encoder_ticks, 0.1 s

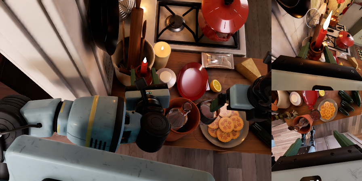R joints 157 49 -102 92 -55 115 -133, 393 -303 1341, 0 0 -100, 0 -100 0, 110. L joints 142 -1 -95 97 -114 96 104, 492 -60 1284, 87 14 -48, 16 -99 0, 48. Torso joints 480. Camera 237 -47 1923, 30 1 -95, 8 -100 2
3832,2607,891,3091,1422,3360,537,110,3667,2040,962,3154,749,3144,3228,48,480

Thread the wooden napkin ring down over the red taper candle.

3825,2608,888,3094,1421,3356,536,110,3648,2036,940,3175,738,3136,3260,43,482
